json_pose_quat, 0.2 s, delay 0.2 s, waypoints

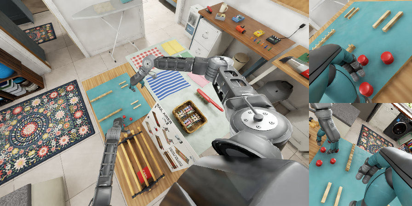R 564 -272 1098, 0 0 -100, 44 90 0, 42, tips 15 18 124, 23 75 125, 6 76 125, -10 40 66. L 519 -14 900, 0 0 -100, -85 53 0, 41, tips 15 -19 125, 24 -75 125, 6 -75 125, -10 -40 66. Base. Camera 200 -45 1733, 28 -31 -91, -74 -67 0
{"right": {"position": [0.564, -0.272, 1.098], "rotation": [0.000, -0.226, -0.974, -0.001], "gripper": 0.042, "thumb": [0.015, 0.018, 0.124], "index": [0.023, 0.075, 0.125], "middle": [0.006, 0.076, 0.125], "ring": [-0.010, 0.040, 0.066]}, "left": {"position": [0.519, -0.014, 0.900], "rotation": [0.001, -0.487, 0.874, 0.002], "gripper": 0.041, "thumb": [0.015, -0.019, 0.125], "index": [0.024, -0.075, 0.125], "middle": [0.006, -0.075, 0.125], "ring": [-0.010, -0.040, 0.066]}, "base": [0.000, 0.000, 0.000]}

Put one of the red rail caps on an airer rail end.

{"left": {"position": [0.520, -0.013, 0.890], "rotation": [-0.002, -0.487, 0.873, 0.000], "gripper": 0.042, "thumb": [0.015, -0.018, 0.125], "ring": [-0.010, -0.041, 0.065]}, "base": [0.001, -0.001, 0.001]}
